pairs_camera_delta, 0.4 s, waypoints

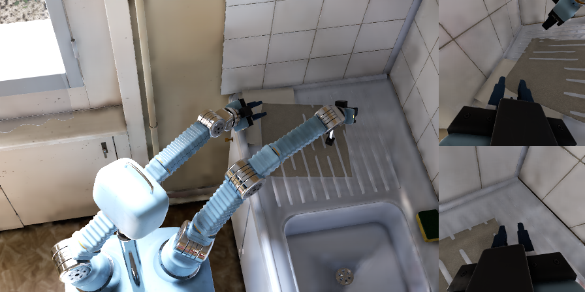R 447 -119 2143, 50 -17 85, 86 14 -49, 26. L 137 -125 2138, 73 -23 64, 36 93 -7, 30. Camera 2672, 3 -51 -86

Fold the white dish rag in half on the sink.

R: position x=-5 y=+116 z=-55 rotation rx=+5.4 ry=-14.9 rz=+14.8 | L: position x=+16 y=+117 z=-78 rotation rx=-21.7 ry=+4.5 rz=-2.6
